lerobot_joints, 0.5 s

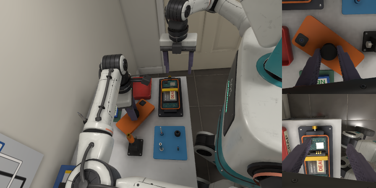R joints 86 58 -66 131 103 -107 -21, 324 -225 96, -1 0 -100, -100 -10 1, 82. L joints 93 13 -86 88 93 -95 98, 452 8 53, -1 0 -100, -39 92 0, 37. Torso joints 204. Base. Camera 206 286 601, 36 -53 -77, -92 -36 -18
{"right_j1.pos": 86.3, "right_j2.pos": 58.0, "right_j3.pos": -66.4, "right_j4.pos": 131.1, "right_j5.pos": 102.5, "right_j6.pos": -107.0, "right_j7.pos": -21.0, "right_grip.pos": 64, "left_j1.pos": 92.8, "left_j2.pos": 12.9, "left_j3.pos": -85.8, "left_j4.pos": 87.5, "left_j5.pos": 92.8, "left_j6.pos": -95.0, "left_j7.pos": 97.6, "left_grip.pos": 29, "t1.pos": 204.2, "forward.pos": 0.0, "left.pos": 0.0, "turn_left.pos": 0.0}

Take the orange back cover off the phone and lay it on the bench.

{"right_j1.pos": 89.4, "right_j2.pos": 43.9, "right_j3.pos": -74.8, "right_j4.pos": 125.4, "right_j5.pos": 98.1, "right_j6.pos": -102.4, "right_j7.pos": -23.6, "right_grip.pos": 64, "left_j1.pos": 93.0, "left_j2.pos": 13.0, "left_j3.pos": -86.2, "left_j4.pos": 87.7, "left_j5.pos": 92.9, "left_j6.pos": -94.6, "left_j7.pos": 97.7, "left_grip.pos": 0, "t1.pos": 205.6, "forward.pos": 0.0, "left.pos": 0.0, "turn_left.pos": 0.0}
